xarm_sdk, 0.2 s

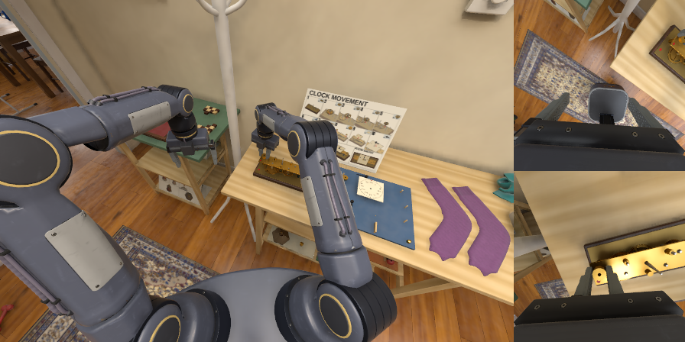R 652 -111 88, 1 0 -100, -62 -78 0, 24. L 496 143 250, 0 0 -100, 0 -100 0, 110. Base. Camera 52 -9 736, 62 -7 -78, -11 -99 0
right.set_servo_cartesian([652.4, -110.5, 87.9, -179.7, -0.4, -38.7])
right.set_gripper_position(189)
left.set_servo_cartesian([496.0, 142.5, 249.6, -180.0, 0.1, 0.0])
left.set_gripper_position(850)
base.move(0.0, 0.0, 0.0)

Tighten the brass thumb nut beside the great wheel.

right.set_servo_cartesian([650.0, -109.9, 88.3, -180.1, 0.0, -67.2])
right.set_gripper_position(0)
left.set_servo_cartesian([495.9, 142.6, 249.6, -180.0, 0.1, 0.0])
base.move(-0.1, 0.1, 0.0)
